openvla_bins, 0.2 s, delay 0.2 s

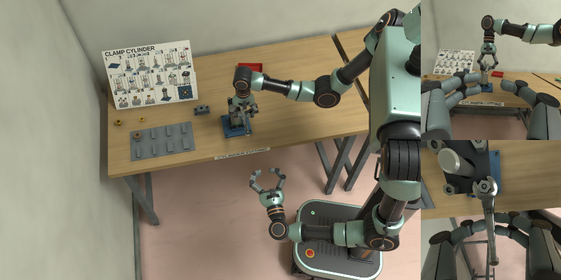R 144 -103 1601, 9 56 82, 99 -13 -2, 9, tips 0 -14 130, 12 11 130, -12 12 130. L 202 110 1387, -17 -87 46, 98 -19 1, 29, tips 0 24 129, 12 -23 131, -12 -23 131. Base. Camera 2317, -9 -54 -84

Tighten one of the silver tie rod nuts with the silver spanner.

128 128 128 128 127 125 0 128 128 128 128 128 128 128 128 128 128 128 128 128 128 128 59 128 128 128 128 128 128 128 128 128 128 128 128
